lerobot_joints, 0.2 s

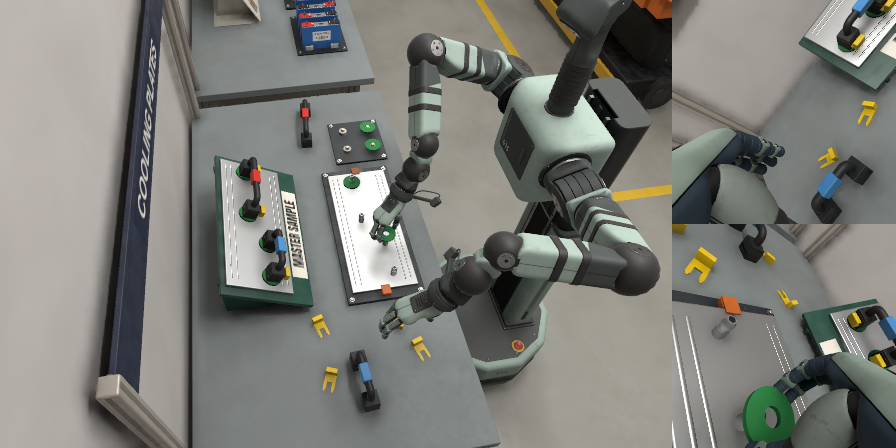R joints 120 -1 52 108 36 18 -15, 463 65 73, 0 0 -100, 86 50 0, 45, tips 13 10 104, 20 68 105, 5 68 105, -9 36 47. L joints 155 64 35 98 59 -8 -60, 514 412 243, 0 0 -100, -100 0 0, 81, tips 13 10 103, 18 -89 104, 3 -89 105, -11 -90 102. Torso joints 754. Base. Camera 739 852 1199, -10 -59 -80, -99 17 0
{"right_j1.pos": 119.7, "right_j2.pos": -0.8, "right_j3.pos": 52.0, "right_j4.pos": 107.8, "right_j5.pos": 36.3, "right_j6.pos": 18.0, "right_j7.pos": -14.6, "right_grip.pos": 56, "right_thumb_x.pos": 12.5, "right_thumb_y.pos": 10.1, "right_thumb_z.pos": 104.4, "right_index_x.pos": 19.6, "right_index_y.pos": 67.5, "right_index_z.pos": 105.1, "right_middle_x.pos": 5.5, "right_middle_y.pos": 68.0, "right_middle_z.pos": 105.0, "right_ring_x.pos": -8.6, "right_ring_y.pos": 35.8, "right_ring_z.pos": 47.1, "left_j1.pos": 155.5, "left_j2.pos": 63.9, "left_j3.pos": 34.5, "left_j4.pos": 97.8, "left_j5.pos": 59.2, "left_j6.pos": -8.1, "left_j7.pos": -59.8, "left_grip.pos": 100, "left_thumb_x.pos": 12.6, "left_thumb_y.pos": 10.3, "left_thumb_z.pos": 103.3, "left_index_x.pos": 17.7, "left_index_y.pos": -89.0, "left_index_z.pos": 104.3, "left_middle_x.pos": 3.3, "left_middle_y.pos": -89.5, "left_middle_z.pos": 105.3, "left_ring_x.pos": -10.6, "left_ring_y.pos": -90.1, "left_ring_z.pos": 102.1, "t1.pos": 754.5, "forward.pos": 0.0, "left.pos": 0.0, "turn_left.pos": 0.0}

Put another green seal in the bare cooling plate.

{"right_j1.pos": 119.7, "right_j2.pos": -0.5, "right_j3.pos": 51.9, "right_j4.pos": 108.0, "right_j5.pos": 36.2, "right_j6.pos": 18.1, "right_j7.pos": -14.8, "right_grip.pos": 37, "right_thumb_x.pos": 14.4, "right_thumb_y.pos": 22.1, "right_thumb_z.pos": 103.4, "right_index_x.pos": 19.0, "right_index_y.pos": 61.4, "right_index_z.pos": 104.4, "right_middle_x.pos": 5.2, "right_middle_y.pos": 62.8, "right_middle_z.pos": 104.0, "right_ring_x.pos": -8.6, "right_ring_y.pos": 36.6, "right_ring_z.pos": 47.2, "left_j1.pos": 155.5, "left_j2.pos": 63.9, "left_j3.pos": 34.5, "left_j4.pos": 97.9, "left_j5.pos": 59.2, "left_j6.pos": -8.1, "left_j7.pos": -59.7, "left_grip.pos": 100, "left_thumb_x.pos": 12.6, "left_thumb_y.pos": 10.3, "left_thumb_z.pos": 103.3, "left_index_x.pos": 17.8, "left_index_y.pos": -89.0, "left_index_z.pos": 104.3, "left_middle_x.pos": 3.3, "left_middle_y.pos": -89.5, "left_middle_z.pos": 105.3, "left_ring_x.pos": -10.6, "left_ring_y.pos": -90.1, "left_ring_z.pos": 102.1, "t1.pos": 754.5, "forward.pos": 0.0, "left.pos": 0.1, "turn_left.pos": 0.0}
